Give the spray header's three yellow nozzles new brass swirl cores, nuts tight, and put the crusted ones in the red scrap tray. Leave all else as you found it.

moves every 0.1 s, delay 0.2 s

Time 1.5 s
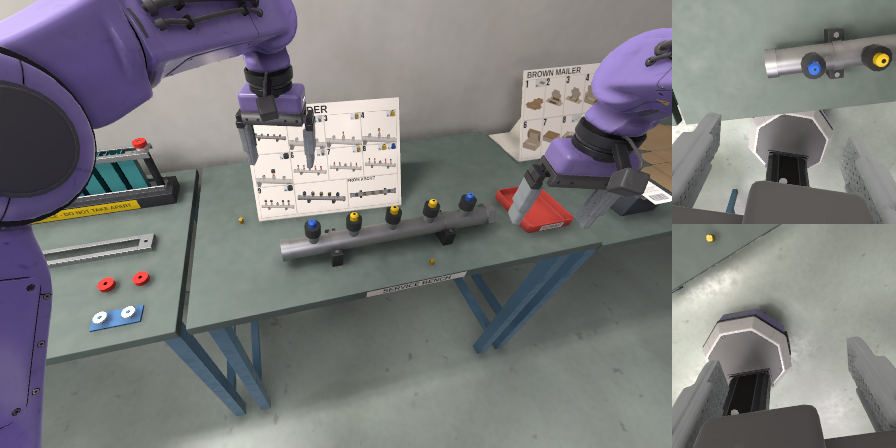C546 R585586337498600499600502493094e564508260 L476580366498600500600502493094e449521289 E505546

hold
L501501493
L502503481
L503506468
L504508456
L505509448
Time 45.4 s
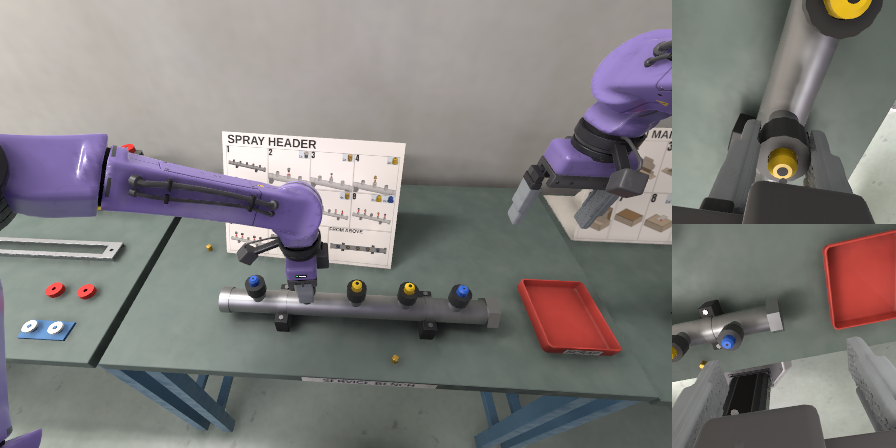C546 R585587337498600499600502493094e564508259 L484631332500600502509502400036e419537299 E505546

hold
L499497499500492500500
L499497499500483500500
L499497499500470500500e508489495
L499497499500460500500
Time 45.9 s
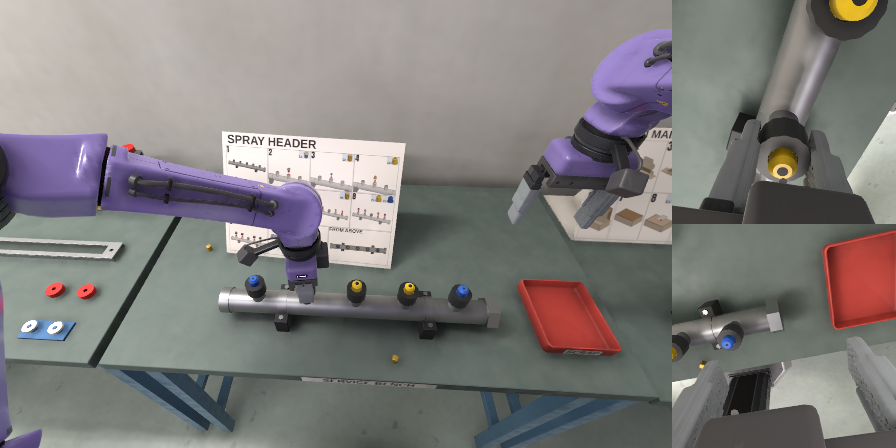C546 R585587337498600499600502493094e564508259 L484631332500600502514502401036e420536299 E505546

L499497499500453501500
L499497499500449501500e517482491
L499497498500448501500
L499497498500447500500
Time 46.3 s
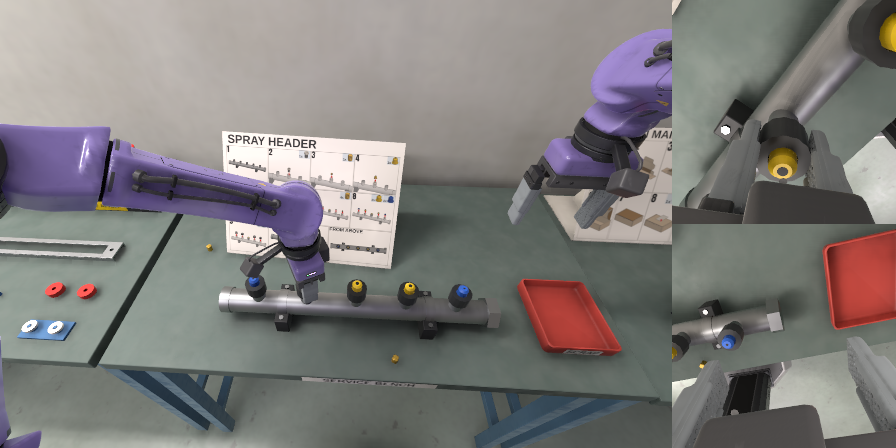C546 R585586337498600499600502493094e564508259 L484631331499600502552502415036e424532297 E505546

L499497498500447500500
L499497498500447500500e521483488
L499498498500447500500
L499498498500449500500
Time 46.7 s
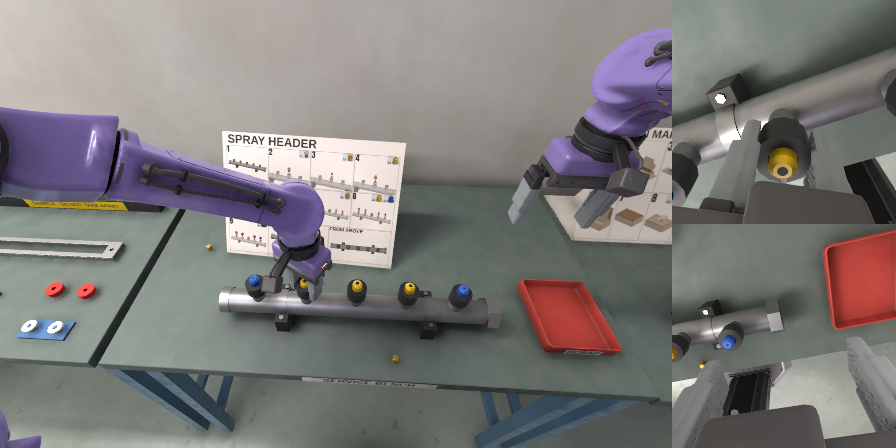C546 R585586337498600499600501493094e564508259 L485631331498600501590502456036e430526293 E505546

L499498498500455501500
L499498498500464501500
L499498498500477500500
L500498498500488500500
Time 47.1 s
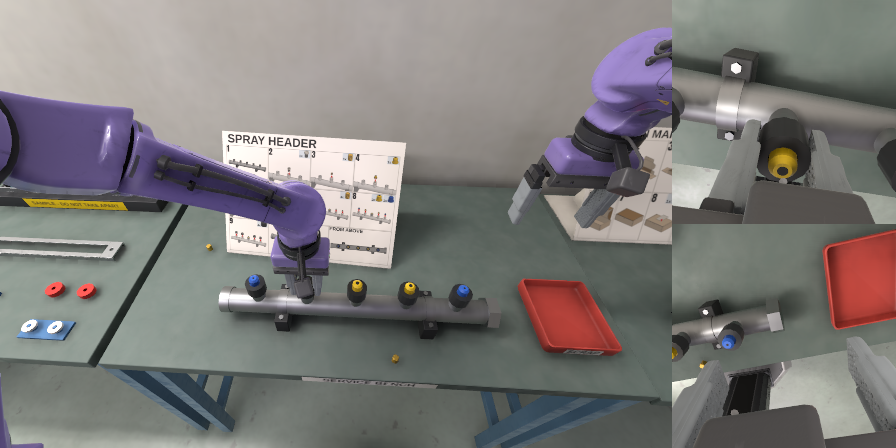C546 R585586337498600499600501493094e564508259 L486631331498600500600502507036e437522290 E505546

hold
hold
hold
hold
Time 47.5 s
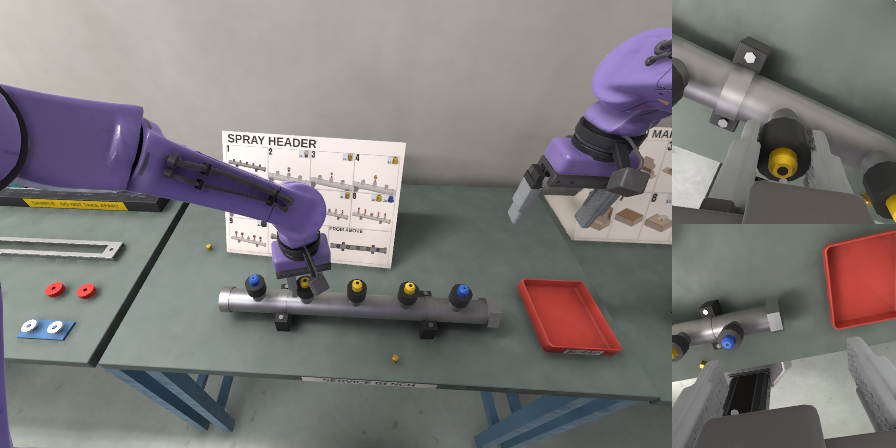C546 R585586337498600499600501493094e564508259 L486631331498600499597502522036e439521289 E505546

L500498498500492500500e500499499
L500498498500483500500
L500497498500470500500
L499497498500460500500
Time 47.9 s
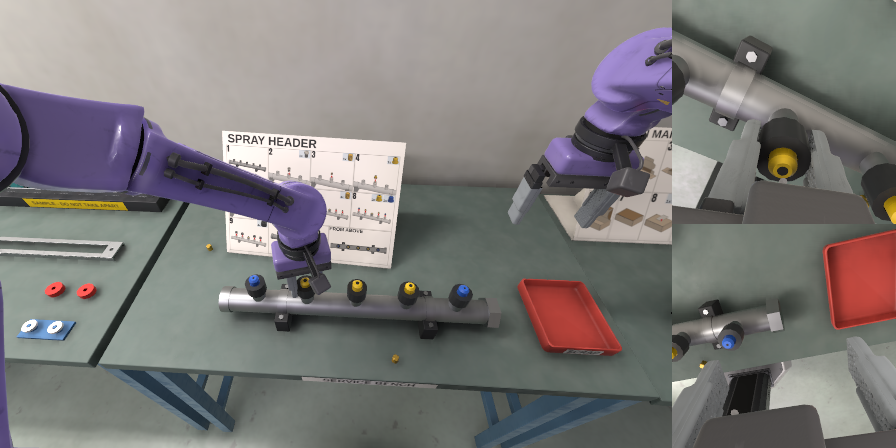C546 R585586337498600499600501493094e564508259 L486631331498600499596502529036e439521289 E505546

L500497498499453500500
L500497498500449500500
L500497498500448500500e523493488
L500497498500448500500
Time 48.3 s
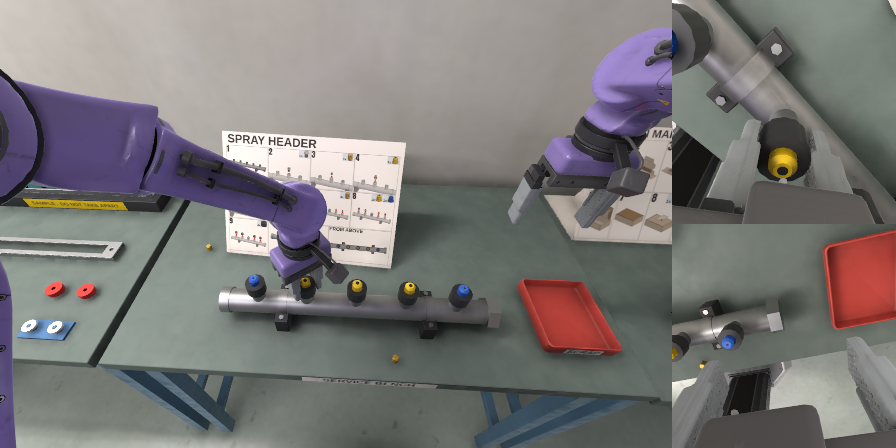C546 R585586337498600499600501493094e564508259 L487631332499600498573502568036e446518286 E505546

L500497498500448500500
L500497499500447500500
L500497499500447500500
L500497499500448500500
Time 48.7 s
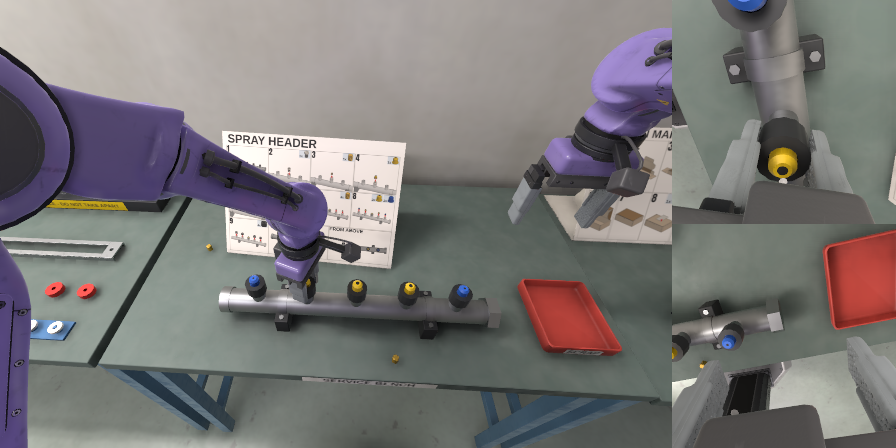C546 R585586337498600499600501493094e564508259 L487631332500600498526502597036e453517282 E505546

L500497499500455500500
L500497499500464500500
L500497499500477500500
hold
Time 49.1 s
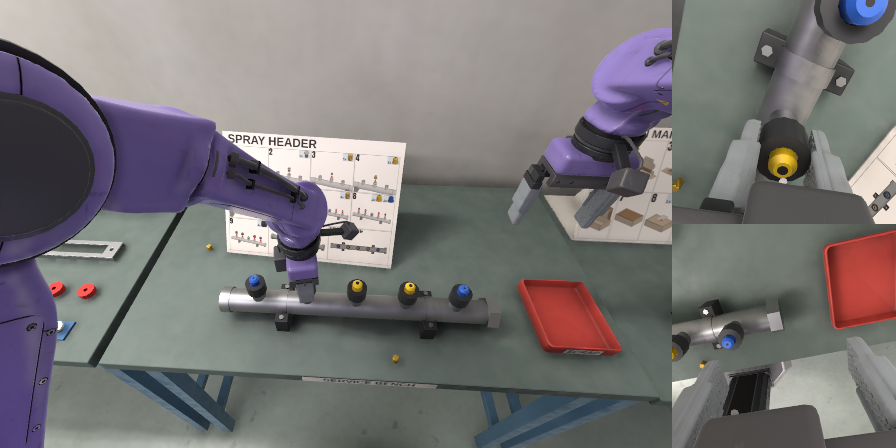C546 R585586337498600499600501493094e564508259 L487631333501600498472502596036e461517279 E505546

hold
hold
hold
hold
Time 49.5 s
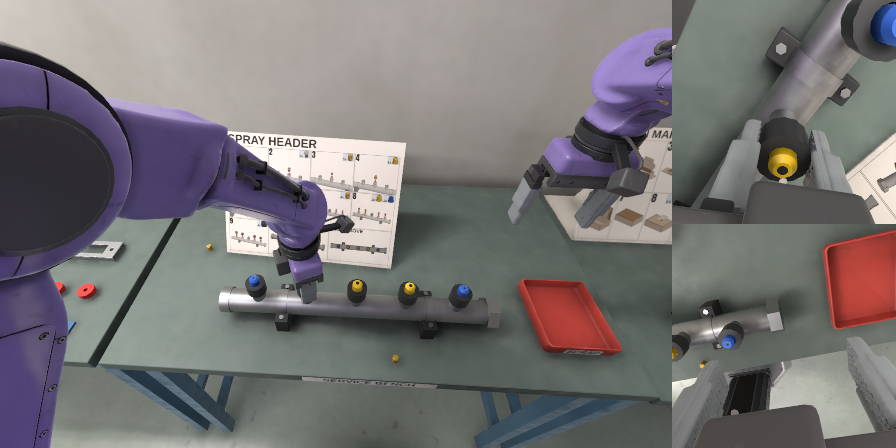C546 R585586337498600499600501493094e564508259 L487631333501600498465502594036e462517278 E505546

L500497499500500500516
hold
L500498499
hold
hold
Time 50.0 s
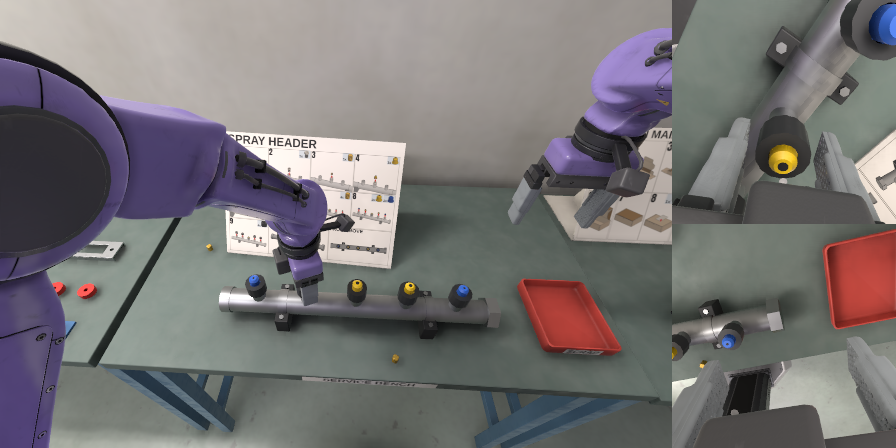C546 R585586337498600499600502493094e564508260 L487630334501600498465502594052e462516278 E505546

hold
hold
hold
L500500499500511500500e492500504
L500500500500524500500
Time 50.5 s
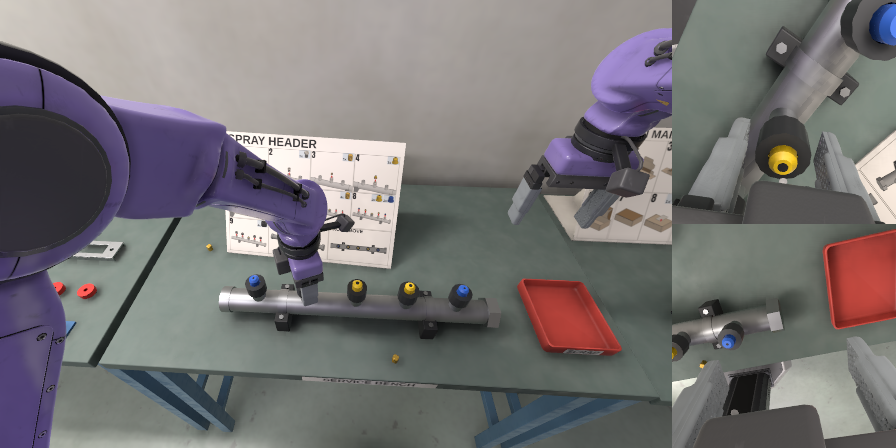C546 R585586337498600499600502493094e564508260 L487630334501600498465502594052e462517278 E505546

L500500500500542500500
L500500500500556500500
L500500500500566500500
L500500500500571500500e465505518
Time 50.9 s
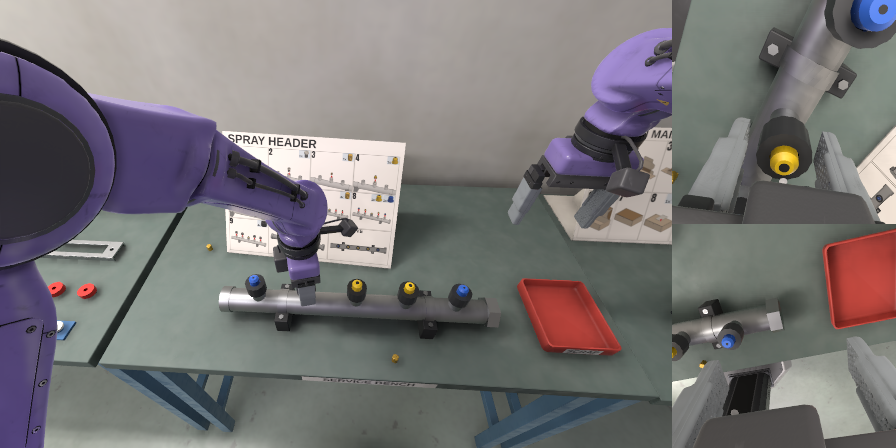C546 R585586337498600499600502493094e564508260 L487630333500600498491502600052e457516280 E505546

L500501500500573500500
L500500500500573500500
L500500500500573500500
L500500500500573500500e463514518
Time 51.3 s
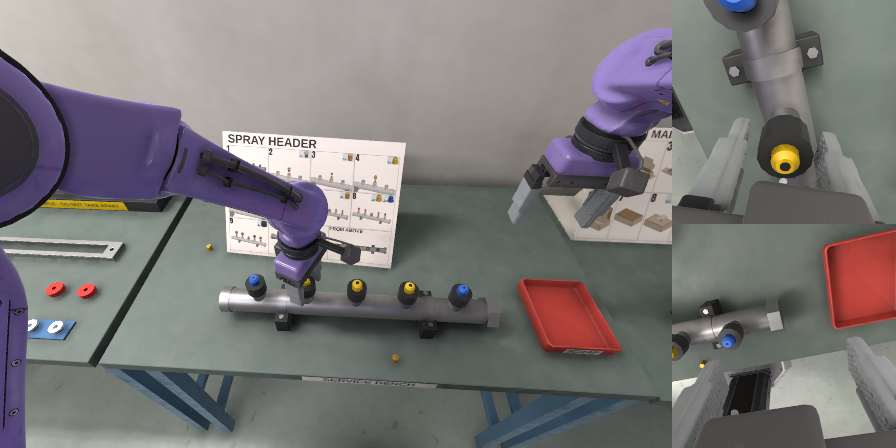C546 R585586337498600499600502493094e564508260 L487630332498600498569502572052e447518286 E505546

L500500500500573500500
L500500501500573500500
L499500501500573500500
L500500501500573500500e467523517
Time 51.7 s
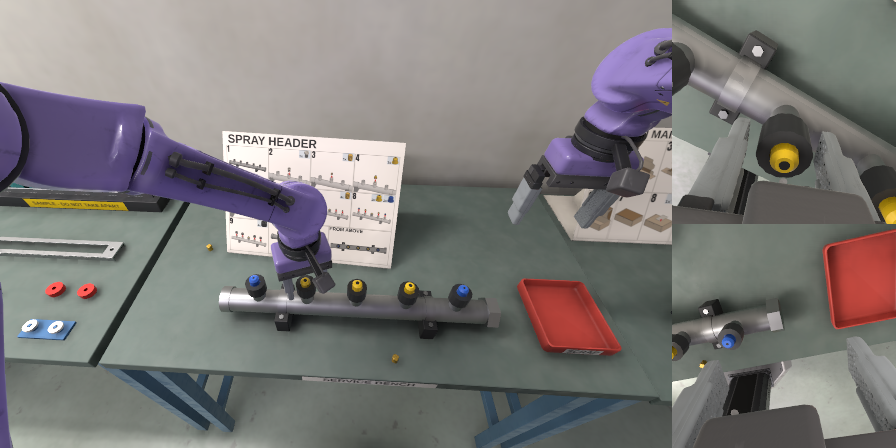C546 R585586337498600499600502493094e564508260 L486630331498600499599502512052e436523291 E505546

L500500500500573500500
L500500500500573500500
L500500500500573500500e473526513
L500500501500573500500
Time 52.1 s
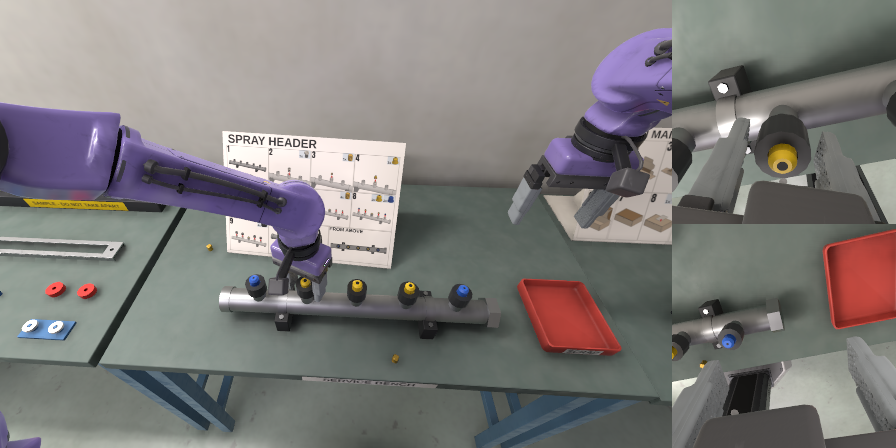C546 R585586337498600499600502493094e564508260 L484630331498600501572502431052e426530296 E505546

L500500501500573500500
L500500501500573500500e479527510
L500500500500573500500
L499501500500573500500
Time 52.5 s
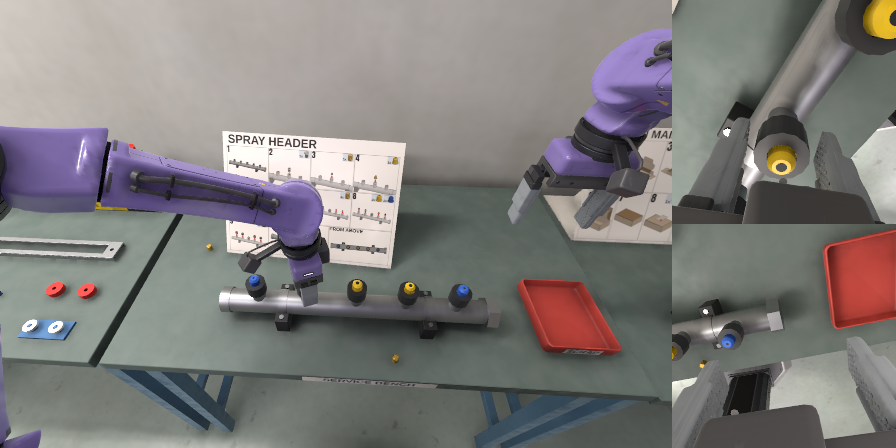C546 R585586337498600499600502493094e564508260 L484630332500600502502502400052e419538299 E505546

L499501500500573500500e484527507
L500501500500573500500
L500500500500573500500
L500500500500573499500e488525505
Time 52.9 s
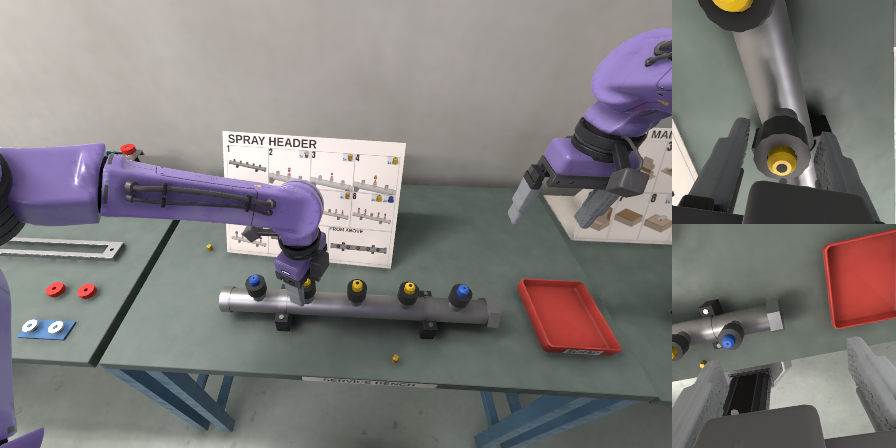C546 R585586337498600499600502493094e564508260 L484630334501600501431502428052e414546302 E505546

L500500500500573499500
L500500500500572499500e489525504
L500500500501563500500
L500500500501550500500
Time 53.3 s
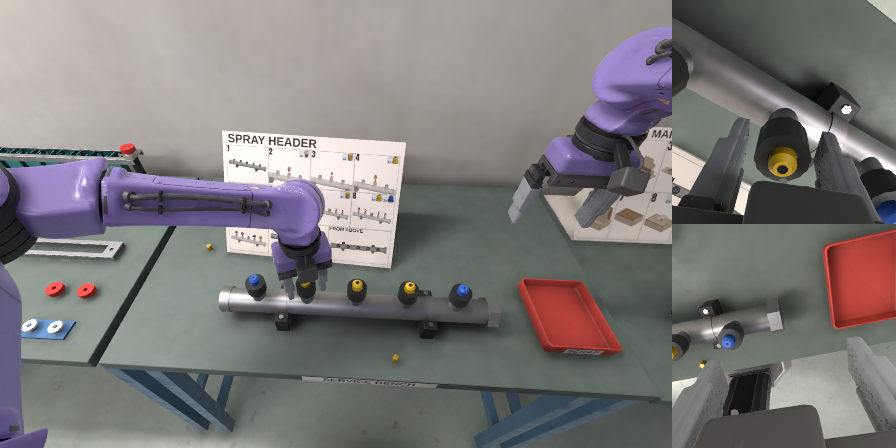C546 R585586337498600499600502493094e564508259 L485630335502600500400502497052e410553303 E505546

L500500500500532500500
L500500500500517500500
hold
hold
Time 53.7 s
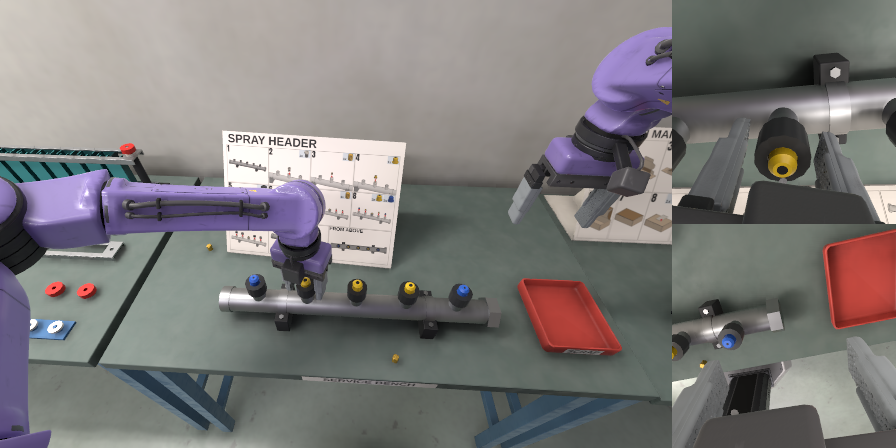C546 R585586337498600499600502493094e564508260 L486630335502600499408502540052e409556304 E505546

hold
hold
L500500500500500500460
L500500500500500500460
L500500500500500500460
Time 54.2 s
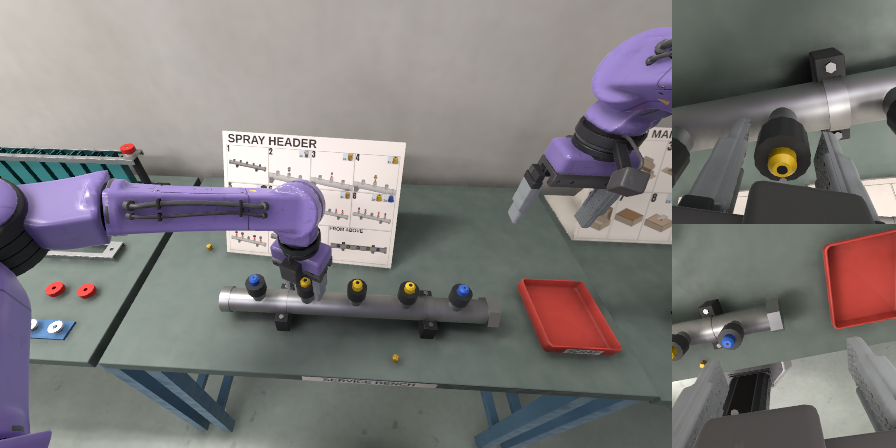C546 R585586337498600499600501493094e564508259 L486630335502600499409502542052e409557304 E505546

L500500500500500500490
L500500500500500500490
L500500500500500500490
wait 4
L500500500500492500500
L500500500500482500500e501497500
L500500500500468500500
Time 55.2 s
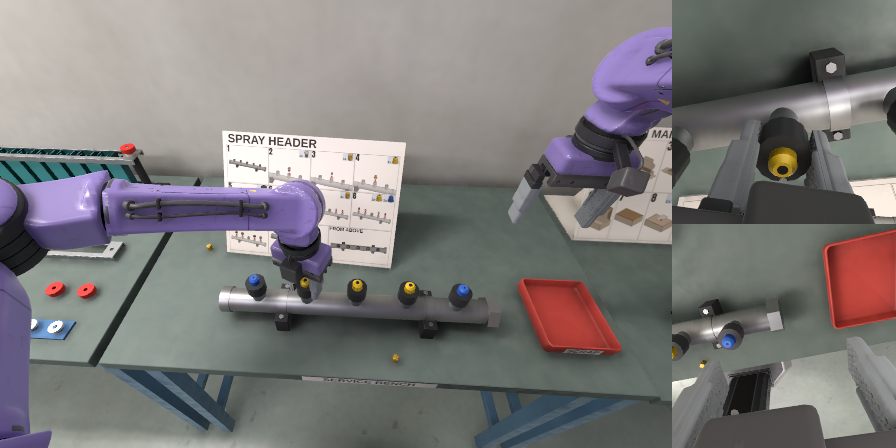C546 R585586337498600499600501493094e564508260 L486630335502600499409502541037e409556304 E505546

L500499500500457500500
L500499500500449500500e505485497
L500499500500446500500
L499499500500444500500
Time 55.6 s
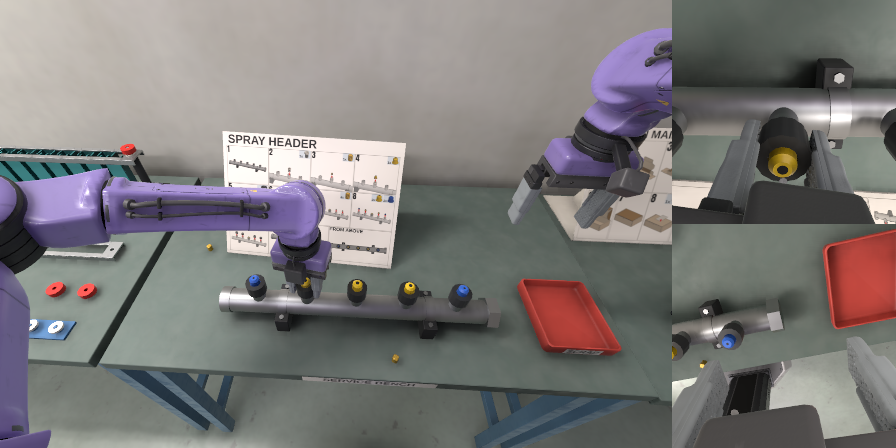C546 R585586337498600499600501493094e564508260 L485631335502600500401502510037e410554303 E505546

L499499500500444500500e507482496
L499498500500444500500
L499498500500444500500
L499498499500444500500e509481495
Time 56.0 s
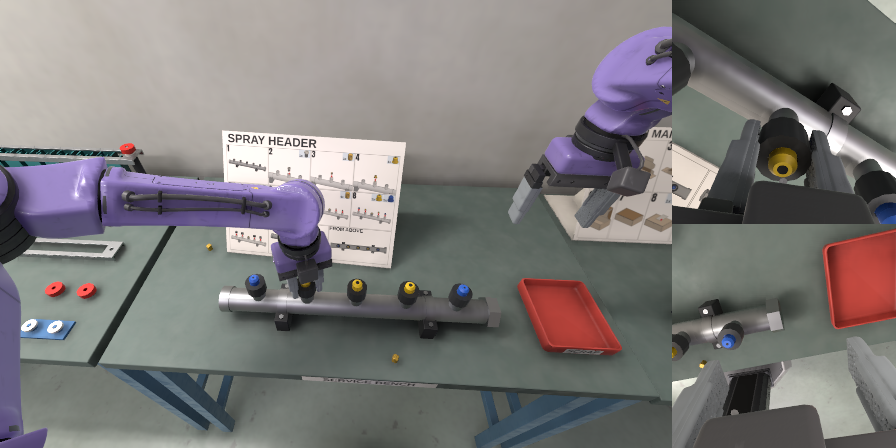C546 R585586337498600499600502493094e564508259 L484630334502600502416502446037e412548302 E505546

L499498499500445500500
L499498499500452500500
L499498499500462500500
L499498499500475500500
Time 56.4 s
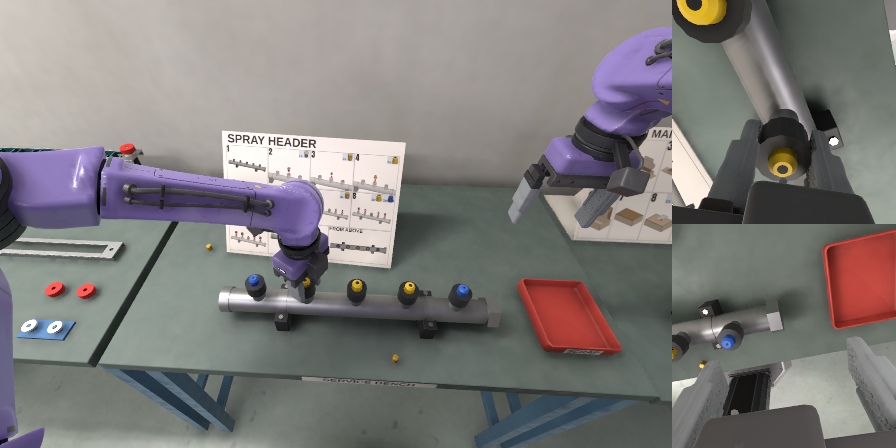C546 R585586337498600499600502493094e564508259 L484630333501600502459502409037e415542300 E505546

hold
hold
hold
hold
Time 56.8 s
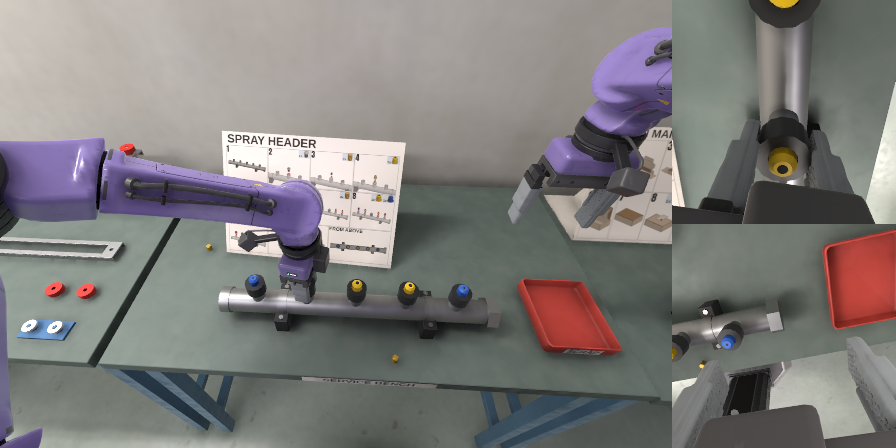C546 R585586337498600499600502493094e564508259 L484630333500600502480502402037e417539300 E505546

hold
L499498499500493500500e499500500
L499498499500484500500
L499498499500471500500
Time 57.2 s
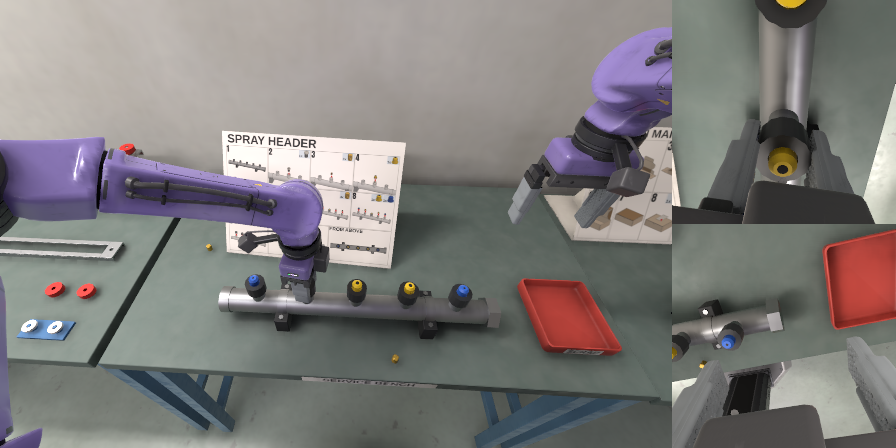C546 R585586337498600499600502493094e564508259 L484630333500600502484502401037e417539300 E505546

L499497499500460500500
L499497499500453500500e512483493
L499497499500449500500
L499498499500448500500
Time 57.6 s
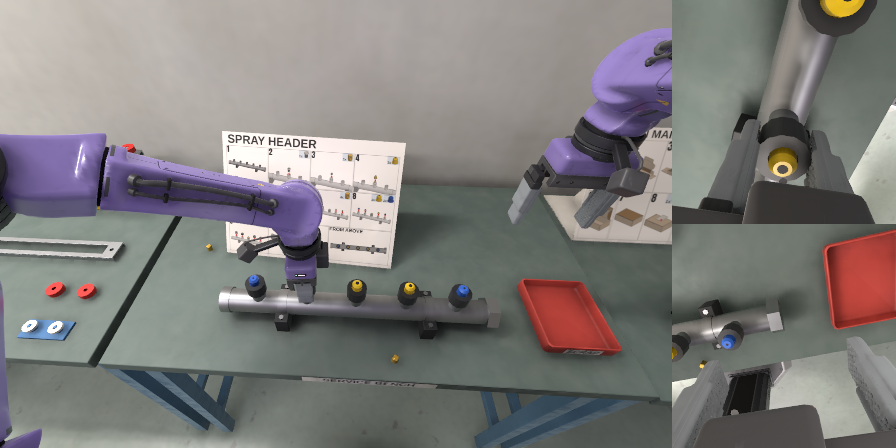C546 R585586337498600499600502493094e564508259 L484630332499600502525502403037e420536298 E505546

L499498499500447500500e517481491
L499498499500447500500
L499498499500447500500
L499499499500447500500e520483490
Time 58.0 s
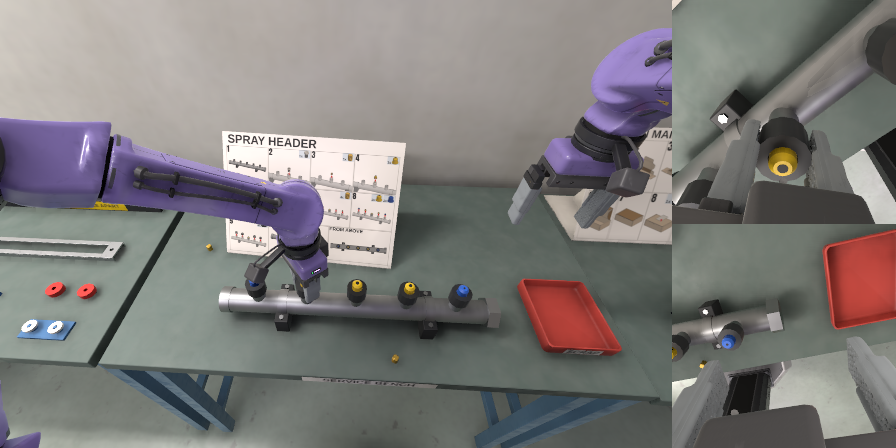C546 R585586337498600499600501493094e564508259 L484630331498600502568502426037e425530296 E505546

L499499499500449500500
L500499499500455500500
L500499499500464500500
L500499499500477500500
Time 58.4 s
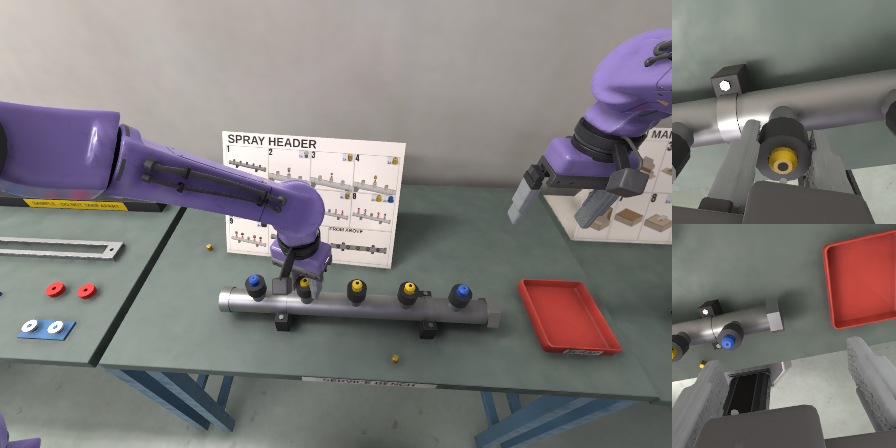C546 R585586337498600499600501493094e564508259 L485630331498600500597502478037e431525293 E505546

hold
hold
hold
hold
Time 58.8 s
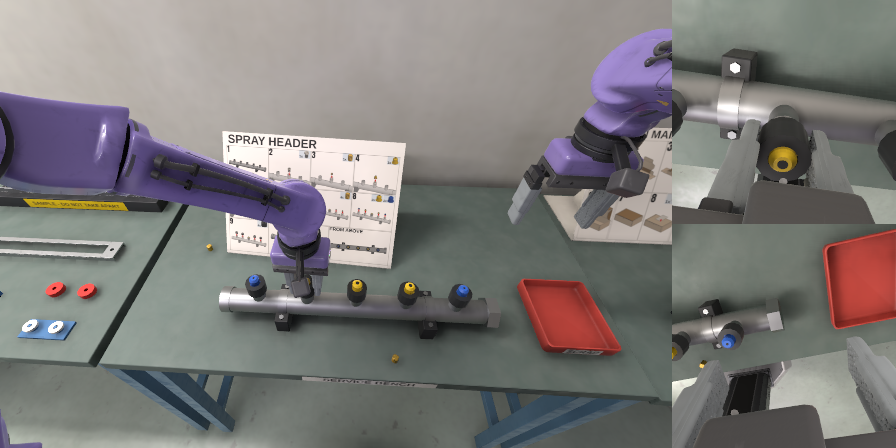C546 R585586337498600499600501493094e564508260 L486630331498600500600502492037e434523291 E505546

L500498500
L500495500
L500491500
L500487500
L500484499
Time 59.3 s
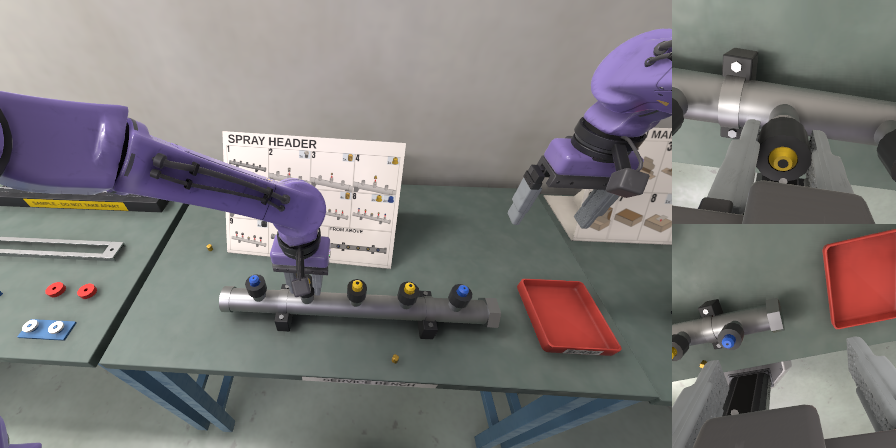C546 R585586337498600499600501493094e564508260 L486629331498600500600502492037e434523291 E505546

L499481499e492495493
L499477499
L500475500
L500474500
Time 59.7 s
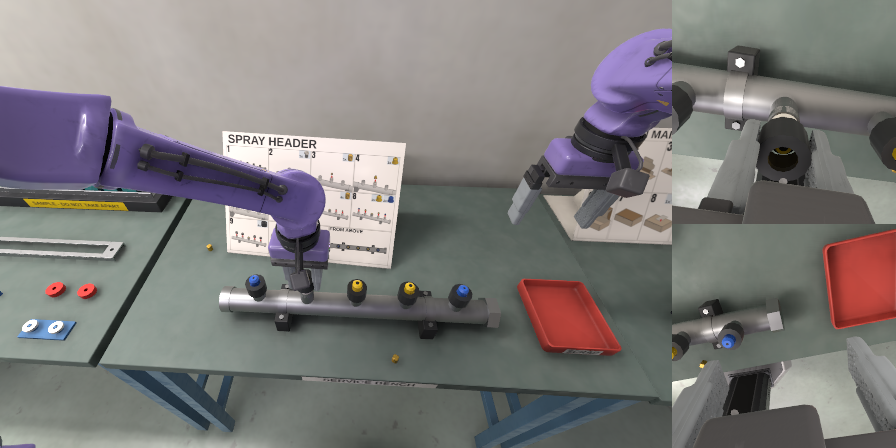C546 R585586337498600499600502493094e564508260 L485623331498600500600502492037e432521289 E505546

L500475500
L500482500
hold
hold
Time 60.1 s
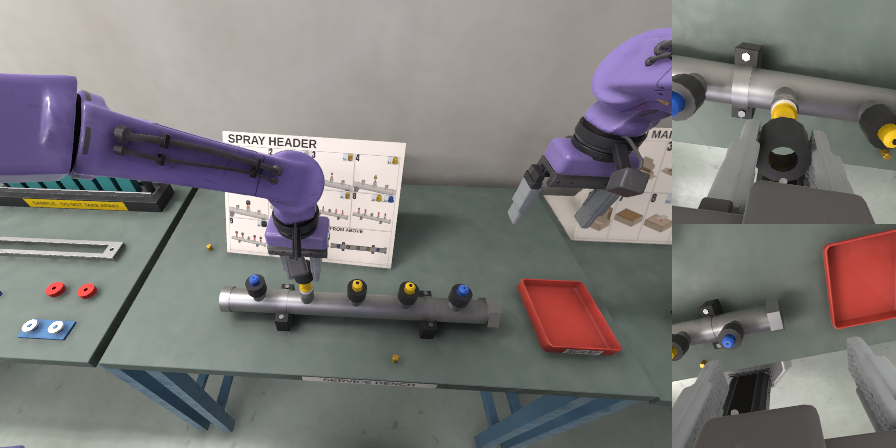C546 R585586337498600499600502493094e564508260 L485616331498600500600502492037e430519286 E505546

hold
hold
hold
R491502497 L490499499
R480505495500500500494 L478499499
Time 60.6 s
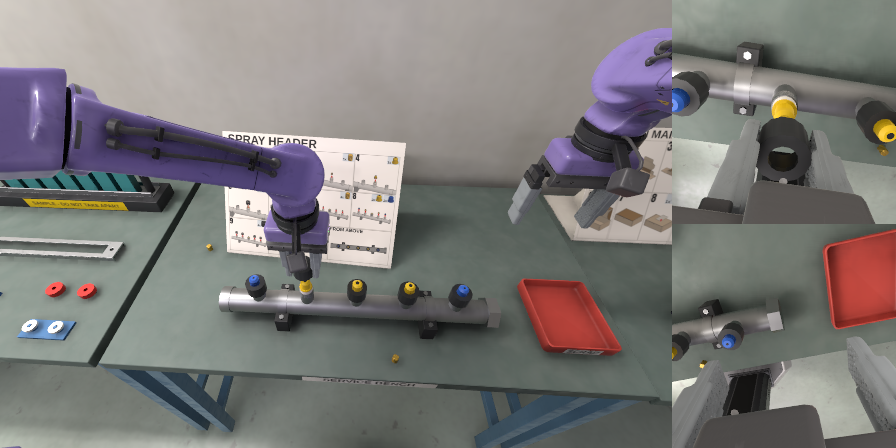C546 R585586337498600499600501493094e564508260 L486615331498600500600502492037e430518285 E505546

R468508493 L465498498e473499491
R459510491500500500496 L456499498
R453511490 L450499497
R450514488500500500495 L445499497e460502482
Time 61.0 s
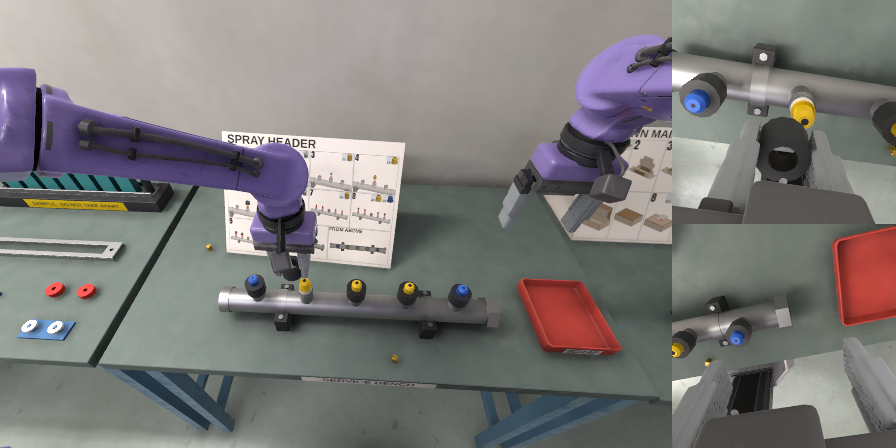C546 R577588335498600499600501493084e560507258 L477614330498600500600502492037e423518283 E505546

R447515487 L442498497
R444516485500500500496e478499489 L439497498
R441516485e490498490 L436497498
R439516484500500500495e500498493 L436498498
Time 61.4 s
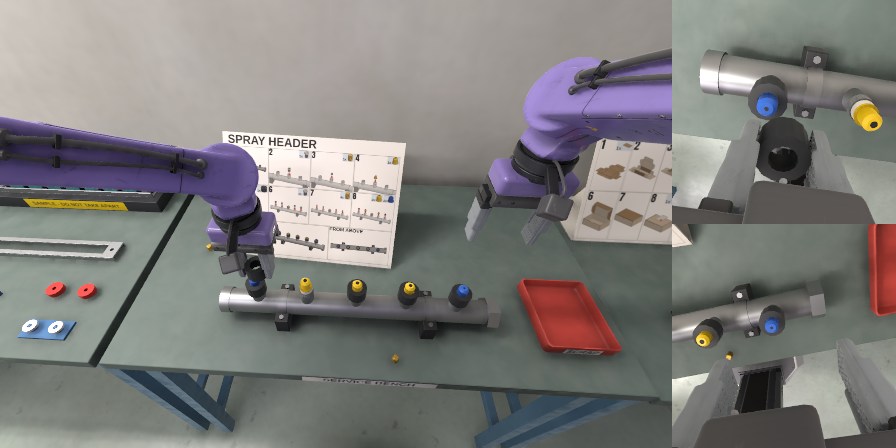C546 R561593331499600499600501493075e552506255 L460614330498600500600502492037e410519277 E505546

R439517485e505498497 L438498498
R440517485500500501496e507500501 L441498498e464514475
R442516486e507501506 L445498498
R444515487500500501496e507502509 L448499498
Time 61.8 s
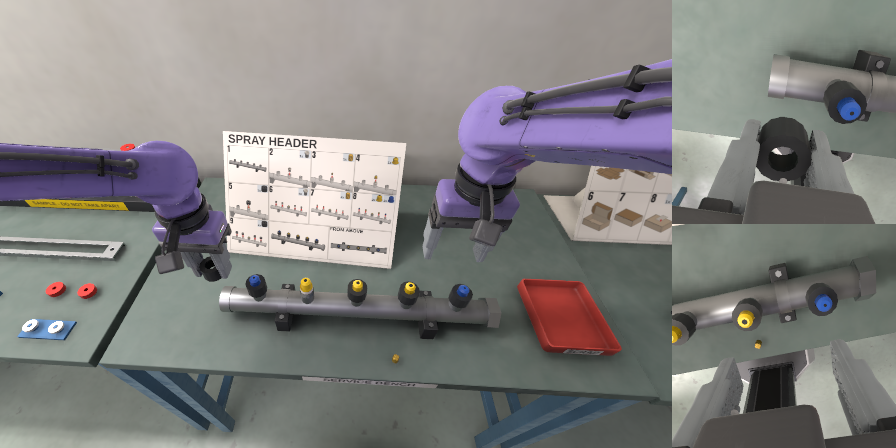C546 R543598327499600499600501493066e552506253 L441613329499600500600501492037e398522268 E505546

R448513488e506503512 L454499498
R452512489e502504512 L460499498e475518483
R458511490e499505511 L473499498
R465510491e498505511 L485499499
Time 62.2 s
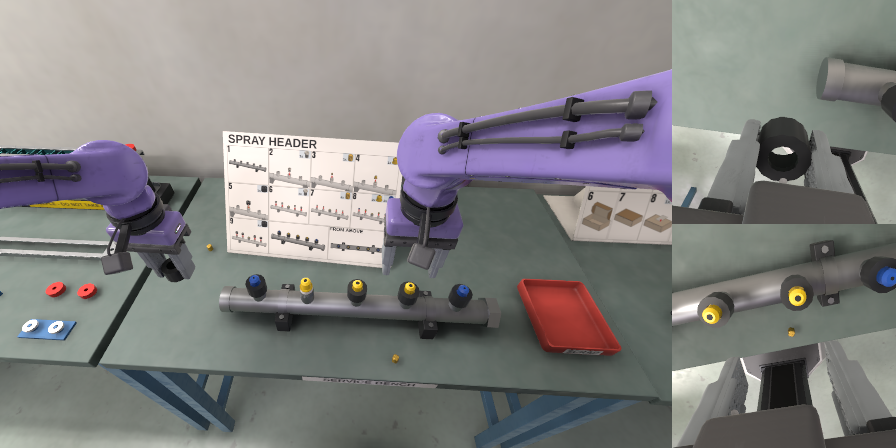C546 R525603322499600499600501493062e554507256 L425613329499600500600502492037e389527262 E505546

R476507494
R487504496500500501503
hold
R499500499500500500495
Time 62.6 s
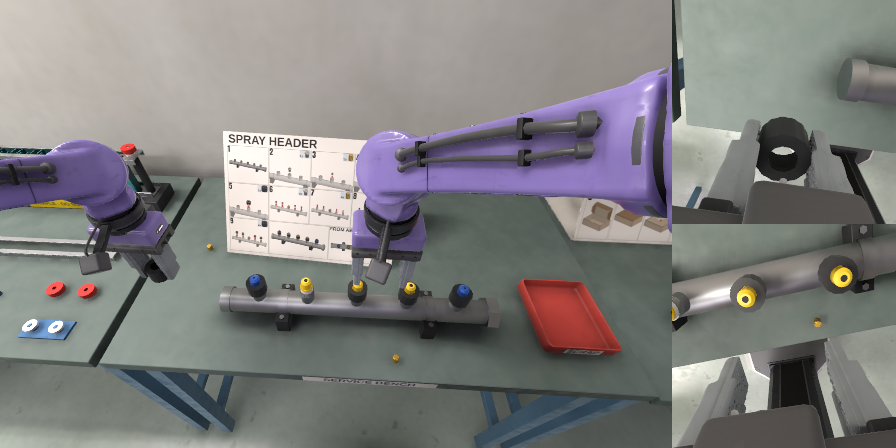C546 R517605321499600499600501493065e553508258 L422612328498600500600502492037e386529260 E505546

R500500500500500500500
R500500500
hold
hold
